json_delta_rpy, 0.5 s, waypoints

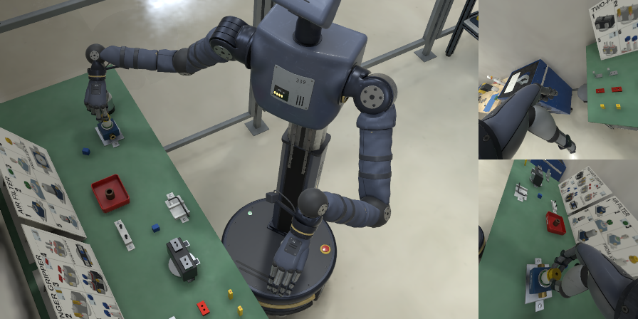R 225 -657 110, 0 0 -100, 89 45 0, 18, tips 15 29 124, 24 62 125, 6 63 125, -10 40 63, -21 39 57. L 554 198 305, 0 0 -100, -100 0 0, 96, tips 15 12 123, 21 -106 124, 4 -106 125, -13 -107 122, -28 -104 102. Base. Camera 1194 387 1658, -53 -27 -80, -48 88 2

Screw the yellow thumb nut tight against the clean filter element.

{"right": {"position": {"x": 0.2, "y": 0.0, "z": -0.1}, "rotation": {"roll": -0.2, "pitch": -0.1, "yaw": -57.0}, "grip": 0.03, "thumb": {"thumb_x": 3.0, "thumb_y": 28.9, "thumb_z": -11.6}, "index": {"index_x": -2.9, "index_y": -13.3, "index_z": -5.0}, "middle": {"middle_x": -0.3, "middle_y": -15.4, "middle_z": -7.0}, "ring": {"ring_x": 0.1, "ring_y": 0.0, "ring_z": -4.7}, "little": {"little_x": 0.3, "little_y": 0.5, "little_z": -3.6}}, "left": {"position": {"x": 0.2, "y": 0.6, "z": 0.0}}}
